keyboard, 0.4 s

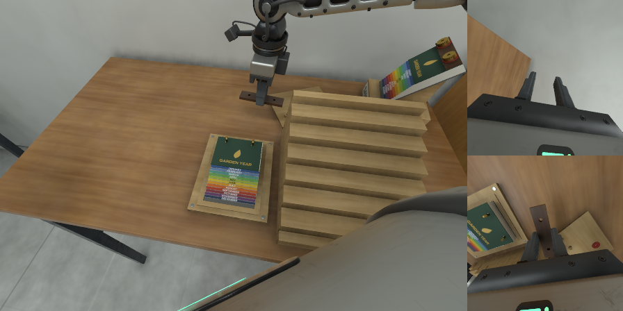R 71 353 429, 0 100 0, 29 0 96, 25. L -461 255 306, -24 23 94, -5 -97 22, 36. Base. Head -23 55. Camera 449, 0 82 57, 100 0 0

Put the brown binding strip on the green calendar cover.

R> a46 f5 s79 q6 x25
